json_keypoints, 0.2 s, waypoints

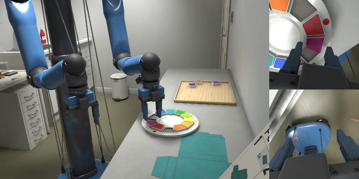R 438 -142 87, 0 0 -100, 0 -100 0, 94. L 488 135 56, 0 0 -100, -24 -97 0, 49. Camera 1193 -393 474, -80 51 -32, 55 83 -6
{"right": {"points": [438.5, -142.2, 207.4, 438.6, -85.1, 87.4, 438.4, -199.1, 87.3]}, "left": {"points": [487.3, 134.9, 176.3, 479.4, 101.0, 56.4, 496.3, 168.3, 56.3]}}

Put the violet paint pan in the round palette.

{"right": {"points": [438.5, -142.1, 207.4, 438.6, -85.0, 87.4, 438.5, -199.0, 87.3]}, "left": {"points": [486.1, 140.1, 185.9, 479.0, 108.1, 66.0, 494.1, 171.7, 65.9]}}
